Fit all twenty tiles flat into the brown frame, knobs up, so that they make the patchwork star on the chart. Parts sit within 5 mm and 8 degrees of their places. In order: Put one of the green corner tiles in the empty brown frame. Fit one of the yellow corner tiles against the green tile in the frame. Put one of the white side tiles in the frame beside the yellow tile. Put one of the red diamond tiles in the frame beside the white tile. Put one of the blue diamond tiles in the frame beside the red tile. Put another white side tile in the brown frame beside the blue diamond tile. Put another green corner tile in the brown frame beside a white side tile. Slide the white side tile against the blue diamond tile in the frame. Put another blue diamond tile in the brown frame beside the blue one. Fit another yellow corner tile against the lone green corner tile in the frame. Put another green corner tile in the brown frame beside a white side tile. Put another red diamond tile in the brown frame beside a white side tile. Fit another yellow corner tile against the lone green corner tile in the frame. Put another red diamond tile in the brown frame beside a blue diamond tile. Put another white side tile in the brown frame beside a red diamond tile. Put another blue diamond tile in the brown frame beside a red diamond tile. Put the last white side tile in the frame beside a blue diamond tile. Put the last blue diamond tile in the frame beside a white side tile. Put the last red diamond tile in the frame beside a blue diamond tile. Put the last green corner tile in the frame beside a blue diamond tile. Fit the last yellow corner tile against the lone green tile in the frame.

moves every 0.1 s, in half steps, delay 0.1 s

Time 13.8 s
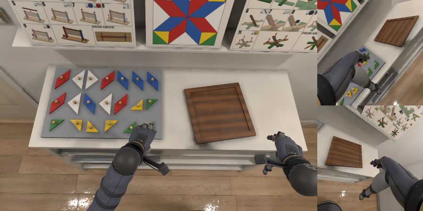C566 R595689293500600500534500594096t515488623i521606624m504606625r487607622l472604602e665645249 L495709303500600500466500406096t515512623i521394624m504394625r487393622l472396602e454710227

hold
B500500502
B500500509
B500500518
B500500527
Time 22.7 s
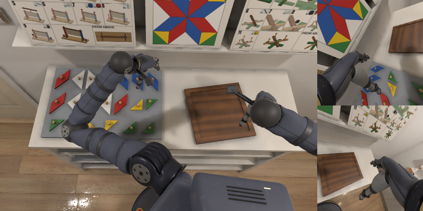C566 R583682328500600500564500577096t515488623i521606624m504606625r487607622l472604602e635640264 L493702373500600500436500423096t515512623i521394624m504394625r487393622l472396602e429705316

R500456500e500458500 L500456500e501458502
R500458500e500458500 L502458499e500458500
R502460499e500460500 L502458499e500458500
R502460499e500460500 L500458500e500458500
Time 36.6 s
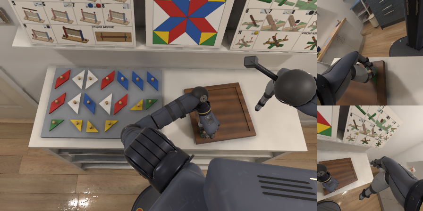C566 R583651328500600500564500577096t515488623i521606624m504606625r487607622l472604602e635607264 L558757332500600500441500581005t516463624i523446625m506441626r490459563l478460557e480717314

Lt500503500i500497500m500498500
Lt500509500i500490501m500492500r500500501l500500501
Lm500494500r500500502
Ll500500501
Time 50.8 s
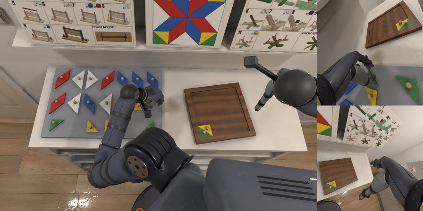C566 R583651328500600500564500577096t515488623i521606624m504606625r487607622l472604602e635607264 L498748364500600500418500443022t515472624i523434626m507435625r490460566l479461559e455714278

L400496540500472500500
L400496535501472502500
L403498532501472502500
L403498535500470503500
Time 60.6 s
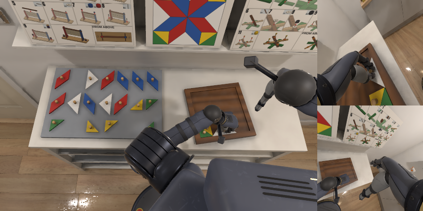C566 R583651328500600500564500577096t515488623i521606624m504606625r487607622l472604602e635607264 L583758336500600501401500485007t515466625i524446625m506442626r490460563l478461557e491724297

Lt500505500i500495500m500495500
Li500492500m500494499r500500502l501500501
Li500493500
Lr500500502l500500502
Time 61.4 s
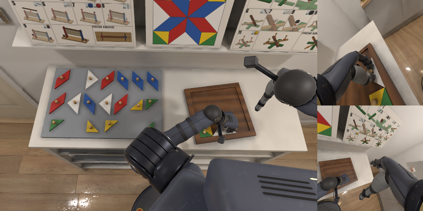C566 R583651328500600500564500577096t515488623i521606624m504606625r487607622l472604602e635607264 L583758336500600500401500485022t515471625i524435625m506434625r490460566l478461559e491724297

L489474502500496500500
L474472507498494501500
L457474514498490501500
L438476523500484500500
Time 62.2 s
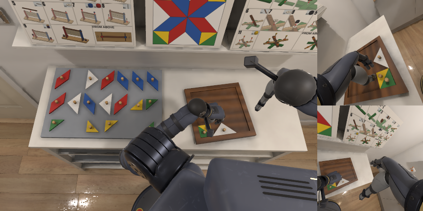C566 R583651328500600500564500577096t515488623i521606624m504606625r487607622l472604602e635607264 L563748343500600500405500467022t515471625i524435625m506435625r490460566l479461559e478722294

L396500533500472500500e436480463
L399502533501474502500e443478465
L403504532500474503500e451478466
L402504533498474501500e457478466
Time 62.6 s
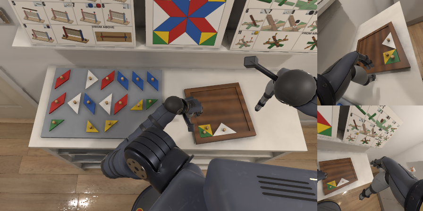C566 R583651328500600500564500577096t515488623i521606624m504606625r487607622l472604602e635607264 L540748350501600500414501448022t515471625i524435625m506435625r490460566l479461559e463718286

L402500533500472500500
L400502532501472502500
L399502533501474502500
L399500533500474500500
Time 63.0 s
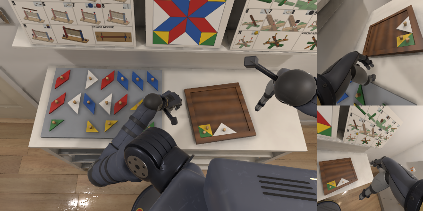C566 R583651328500600500564500577096t515488623i521606624m504606625r487607622l472604602e635607264 L518748357500600500427500431022t515471625i524435625m506435625r490460566l479461559e454713278

L400498532498474501500
L400498532500472503500e485488483
L399498533501472502500e490492485
L400502532500474500500e489492491
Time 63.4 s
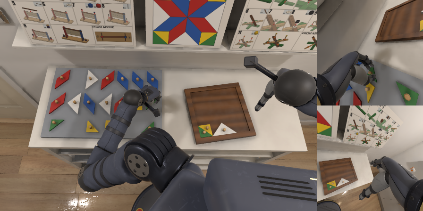C566 R583651328500600500564500577096t515488623i521606624m504606625r487607622l472604602e635607264 L496748365500600500443500418022t515471625i524435625m506435625r490460566l479461559e449709274

L403504529500474500500
L402504531501472502500
L397500532500472503500
L399498533498474501500
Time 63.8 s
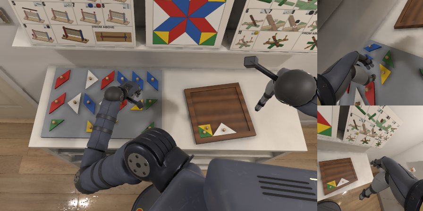C566 R583651328500600500564500577096t515488623i521606624m504606625r487607622l472604602e635607264 L473748372501600500461500408022t515471625i524435625m506435625r490460566l479461559e446707273

L402498533500474500500
L400496535501472502500
L397496535501472502500
L399498533501474502500
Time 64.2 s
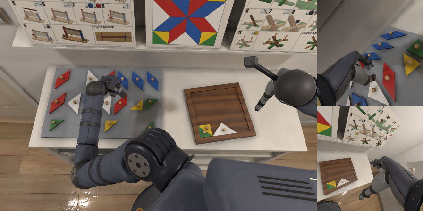C566 R583651328500600500564500577096t515488623i521606624m504606625r487607622l472604602e635607264 L451748379501600500481500402022t515471625i524435625m506435625r490460566l479461559e443705277

L400500532501474502500
L402500533500472503500
L402500533498472501500
L402500533500474500500
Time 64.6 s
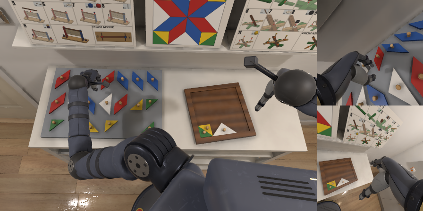C566 R583651328500600500564500577096t515488623i521606624m504606625r487607622l472604602e635607264 L428748387500600500502500400022t515471625i524435625m506435625r490460566l479461559e441703285

L399498533501474502500
L400498535500472503500
L404502534500472503500
L410506531501474502500
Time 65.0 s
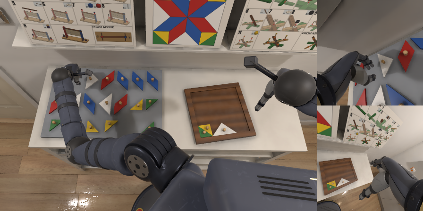C566 R583651328500600500564500577096t515488623i521606624m504606625r487607622l472604602e635607264 L406748394501600499523499403022t515471625i524435625m506435625r490460566l479461559e438698297

L419510529500478503500
L436512524500484503500
L454512517500488503500
L471510509500492503500
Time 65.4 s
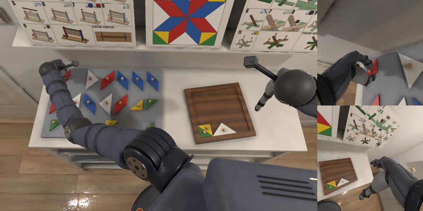C566 R583651328500600500564500577096t515488623i521606624m504606625r487607622l472604602e635607264 L388750401501600500538499408022t515471625i524435625m506435625r490460566l479461559e438690312

L483508505
L491504502501498502500
L497502500
L500500500
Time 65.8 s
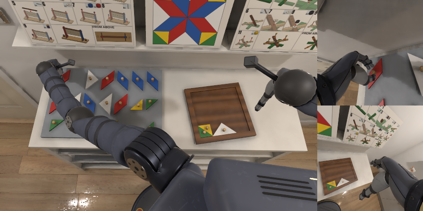C566 R583651328500600500564500577096t515488623i521606624m504606625r487607622l472604602e635607264 L383752402501600500542500409022t515471625i524435625m506435625r490460566l479461559e438687318

hold
hold
hold
L500512500
L498524501t500495500i500503500m500504500
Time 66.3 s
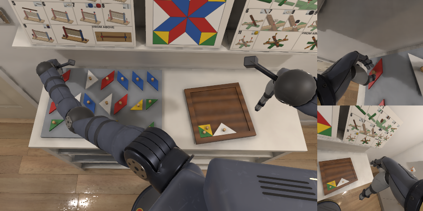C566 R583651328500600500564500577096t515488623i521606624m504606625r487607622l472604602e635607264 L383752402500600500542500409022t515471625i524435625m506435625r490460566l479461559e439687318

L497524503t500494500i500504500m500505500
L497518503t500494500i500504500m500505500
L500512500t500495500i500504500m500505500
Lt500495500i500504500m500505500
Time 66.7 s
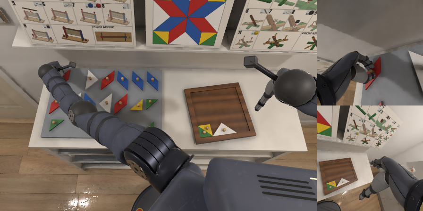C566 R583651328500600500564500577096t515488623i521606624m504606625r487607622l472604602e635607264 L383757403500600500542500409011t515466625i524439625m506440625r490460566l479461559e441685323

Lt500499500i500504500m500501500
Li500505500m500500499
Lt500500499i500505500
Li500505500
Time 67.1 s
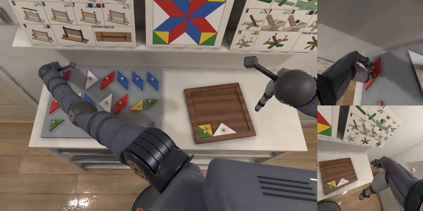C566 R583651328500600500564500577096t515488623i521606624m504606625r487607622l472604602e635607264 L383757403500600500542500409008t515465625i524444625m506440626r490460566l479461559e441685323

L500498500t500497499i500501500
L500490500t500495499m500502500r500500499l500500499
L502480499r500500498l500500498
L503472497r500500497
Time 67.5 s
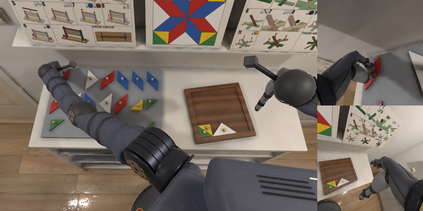C566 R583651328500600500564500577096t515488623i521606624m504606625r487607622l472604602e635607264 L383756403500600500542500409005t516464624i524447625m506440626r490460565l478461559e440685323

L505468496500502500500m500503498
L513470494500508500500
L526476490500514500500l501499499
L545486484500520500500
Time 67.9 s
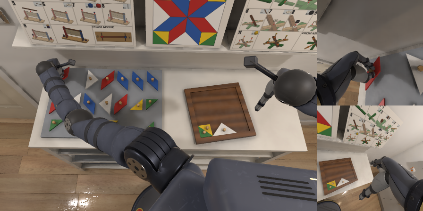C566 R583651328500600500564500577096t515488623i521606624m504606625r487607622l472604602e635607264 L385750402500600500539500408005t516463624i524446625m507440625r490460563l478461557e438687316

L561492484500528500500
L574496481499534498500
L581496477500536497500
L585496476502536499500
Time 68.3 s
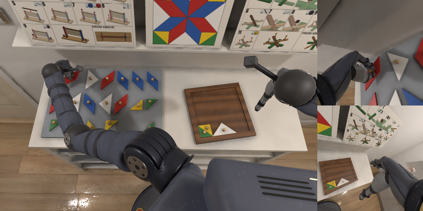C566 R583651328500600500564500577096t515488623i521606624m504606625r487607622l472604602e635607264 L399748398499600500517500402005t516463624i524446625m507440625r490460563l479460556e437694305

L586496477500538500500
L583500480499538498500
L582502481500538497500
L585502478500538497500
